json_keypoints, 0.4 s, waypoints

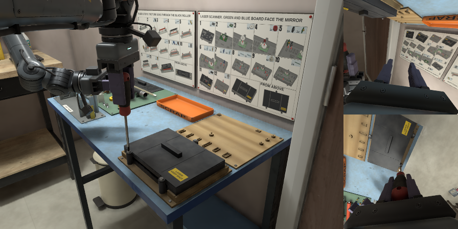R 221 -105 185, 0 1 -100, -85 -53 0, 32. L 317 53 162, 70 -71 0, 71 70 0, 44. Base. Camera -34 -605 385, 56 72 -41, 78 -63 -3
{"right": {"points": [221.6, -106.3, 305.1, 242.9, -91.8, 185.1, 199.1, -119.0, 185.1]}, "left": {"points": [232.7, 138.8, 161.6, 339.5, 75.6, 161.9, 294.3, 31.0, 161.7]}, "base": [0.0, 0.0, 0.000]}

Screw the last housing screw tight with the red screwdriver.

{"right": {"points": [215.1, -105.2, 301.0, 224.2, -108.8, 181.0, 205.4, -101.5, 181.0]}, "left": {"points": [232.7, 139.2, 161.7, 339.5, 75.9, 162.1, 294.2, 31.4, 161.9]}, "base": [0.1, 0.1, 0.000]}
